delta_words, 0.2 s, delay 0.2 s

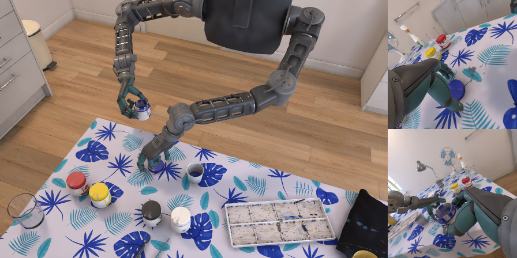R -182 812 823, 71 42 -56, -61 0 -79, 52, tips 15 12 124, 25 79 125, 6 80 125, -10 43 56. L -117 896 641, 1 100 -1, 87 0 49, 78, tips 15 -1 125, 24 -93 126, 6 -93 125, -10 -40 66. Base. Camera 919, 2 74 67, 100 -2 0

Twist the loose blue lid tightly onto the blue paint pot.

R right 0 close 15t504549483i497474493m499474492r500500500 L down 9 near 1 close 17t500496500i499503500m500504500r500500500 B500500500
